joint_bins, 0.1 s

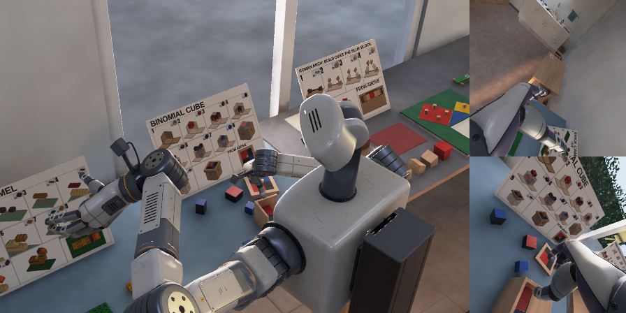R joints 28 40 -44 109 9 -93 57, 529 -277 862, -8 -22 -97, 94 -34 0, 46, tips 15 5 125, 15 89 126, 6 44 74, -10 40 66, -22 39 60. L joints 27 120 9 137 -105 94 3, 403 438 1355, 93 16 -34, 28 -89 35, 96, tips 15 12 123, 21 -106 124, 4 -106 125, -13 -107 122, -28 -104 102. Torso joints 746. Base. Camera -484 860 2225, 54 -55 -63, -71 -71 1

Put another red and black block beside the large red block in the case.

135 123 122 117 125 132 116 123 128 128 128 128 128 128 128 128 128 128 128 128 128 128 128 128 128 128 128 128 128 128 255 128 128 128 128 128 128 128 128 128 128 128 128 128 128 128 128 128 128 128
